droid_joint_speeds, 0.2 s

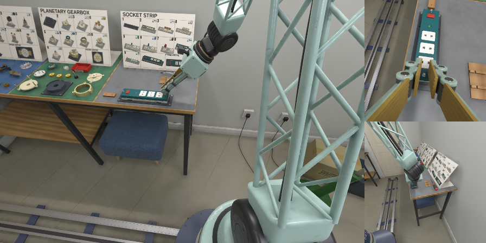R joints 14 28 129 -106 -41 -144, 675 59 78, 28 58 -76, 90 -43 0, 16. Torso joints 18. Base. Camera 53 186 590, 61 -20 -77, -32 -95 0

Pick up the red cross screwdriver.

[0.07, 0.02, -0.09, -0.09, -0.08, 0.06, 0.74, 0.000, 0.000, 0.000, 0.00]
